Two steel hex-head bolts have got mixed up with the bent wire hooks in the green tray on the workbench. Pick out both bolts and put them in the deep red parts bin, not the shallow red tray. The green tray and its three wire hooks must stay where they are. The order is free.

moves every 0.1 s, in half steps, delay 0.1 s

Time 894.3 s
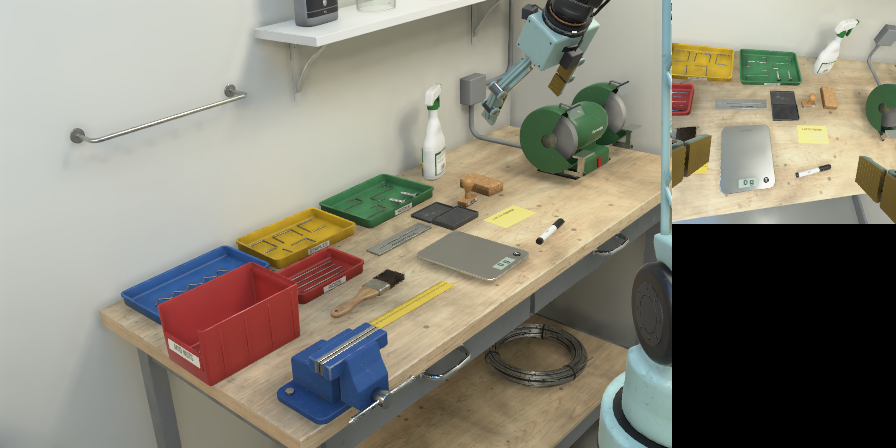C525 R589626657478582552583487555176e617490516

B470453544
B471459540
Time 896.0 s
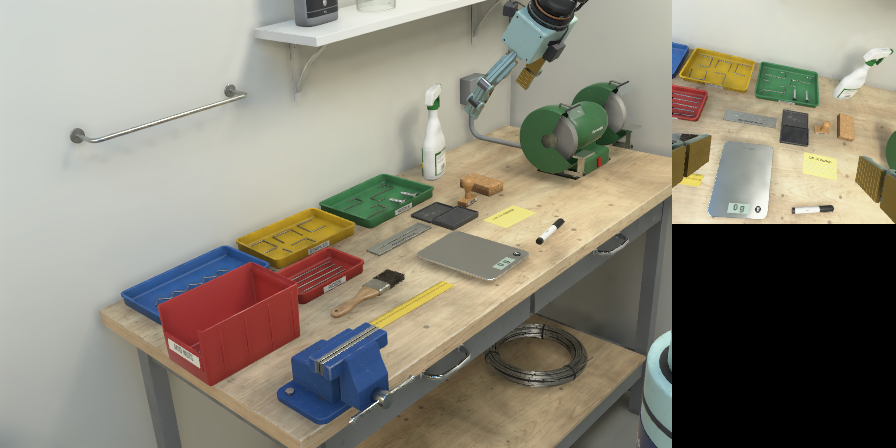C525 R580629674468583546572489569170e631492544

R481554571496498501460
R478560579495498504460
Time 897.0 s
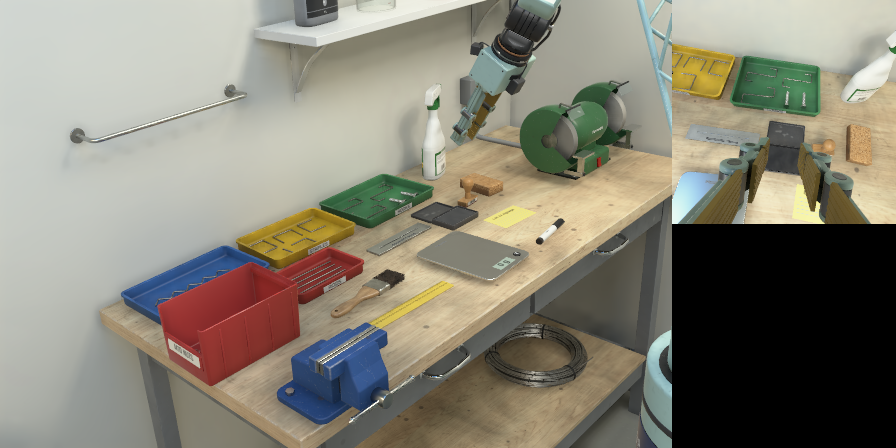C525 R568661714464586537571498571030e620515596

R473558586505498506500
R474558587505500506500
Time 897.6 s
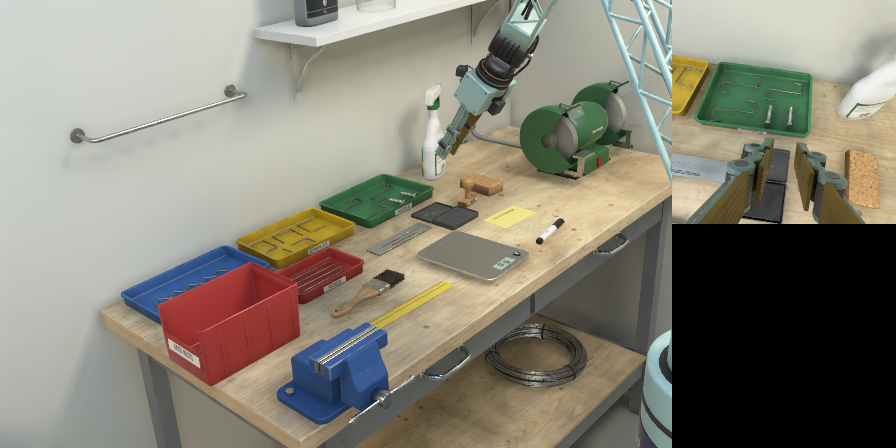C525 R561678739460584538569501572030e615535619

R488522542507502505500
R490514529
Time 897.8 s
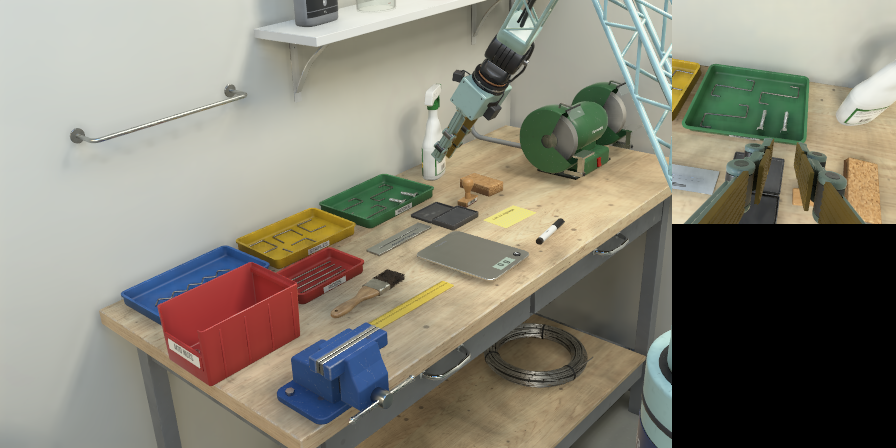C525 R560681743459583538569501572030e615537621

R494506515
R498500507504500502500
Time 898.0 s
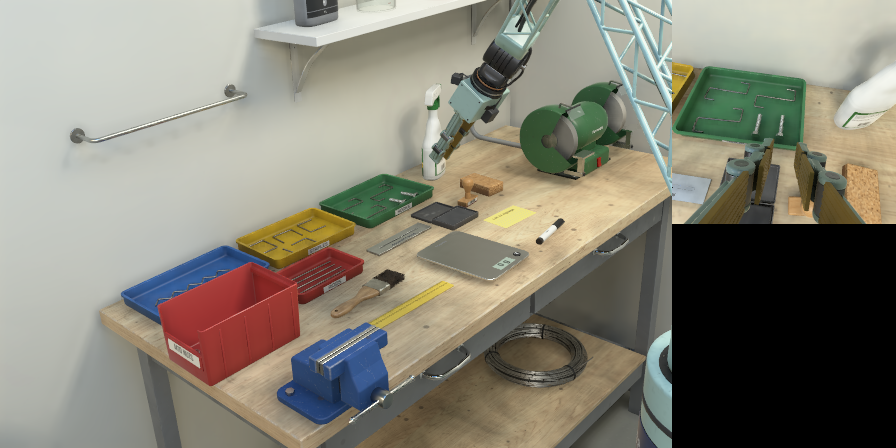C525 R558683747459582539569501572030e614540624

hold
hold
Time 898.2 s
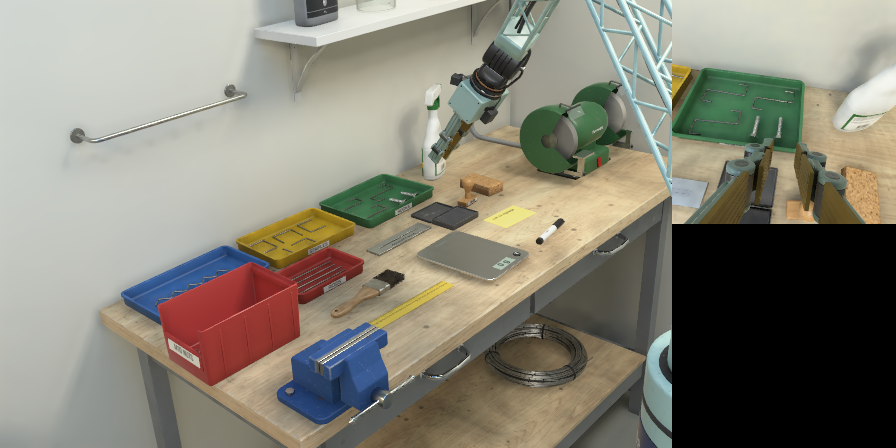C525 R558683747458582540569500572030e615540624

R490512506
R477528516
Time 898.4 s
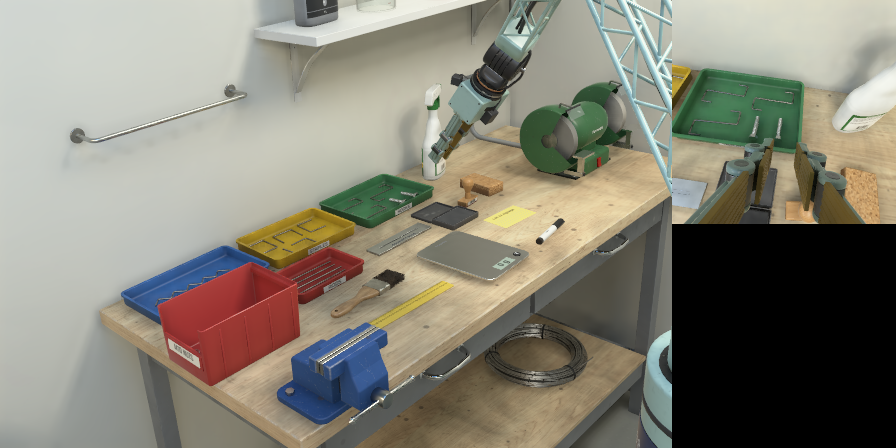C525 R558683747458581540569500572030e614540624

R464550525
R458558530
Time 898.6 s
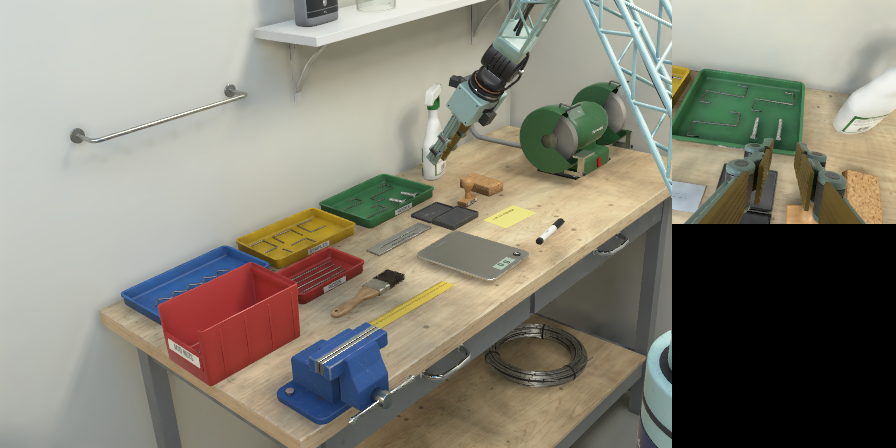C525 R555687749458582540569500572030e612545627

R453558531
R452558533
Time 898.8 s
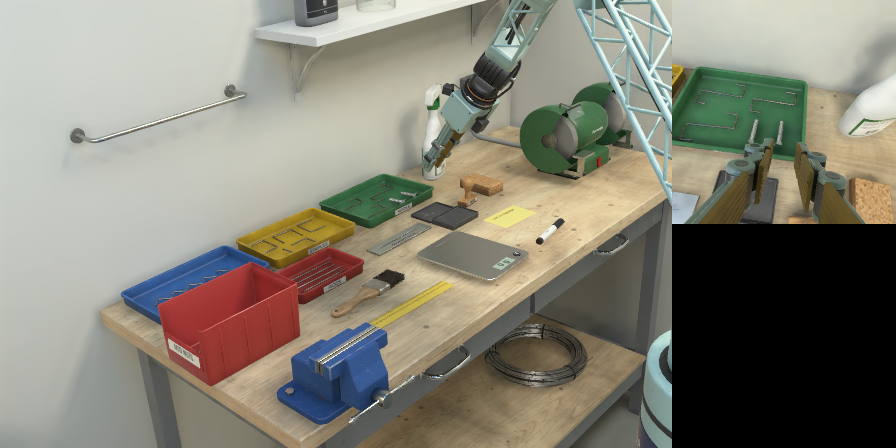C525 R551693752458582540569500572030e609550631

R461552528
R468542524
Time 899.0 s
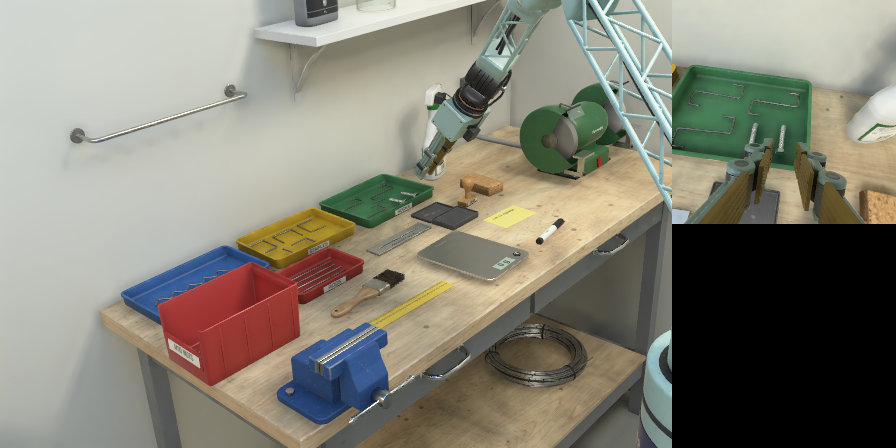C525 R546699756458582539569501572030e606556635

R474530519504500502500
R482522513
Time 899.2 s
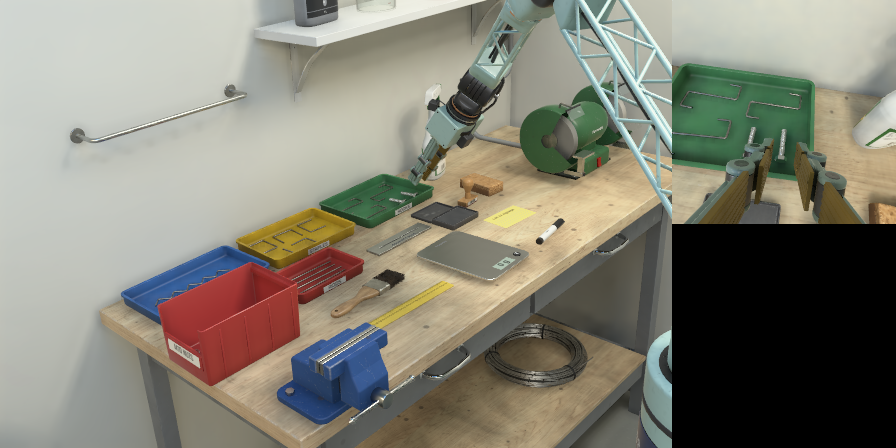C525 R544703758458582540569500572030e604560637

R491508508
hold
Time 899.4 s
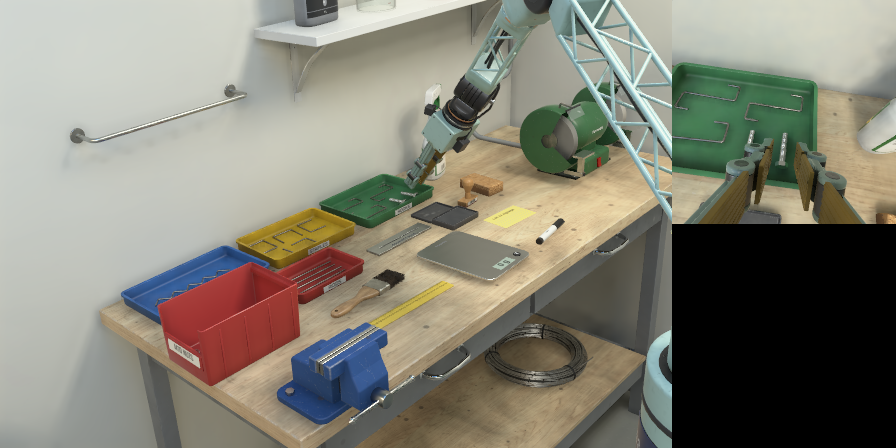C525 R542705759458581540569500572030e603561638

hold
hold
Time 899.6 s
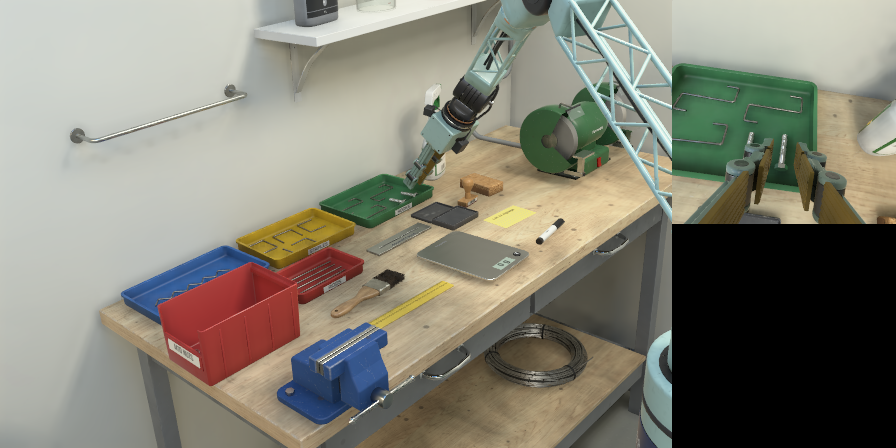C525 R542705759458581541569500572030e603561638

R492514506
R486528512
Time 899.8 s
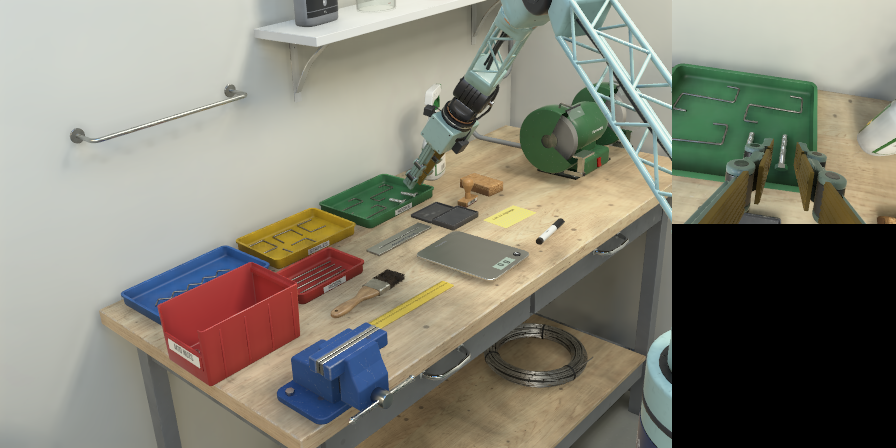C525 R542705759458581541569500572030e603562638

R482538515
R483532514
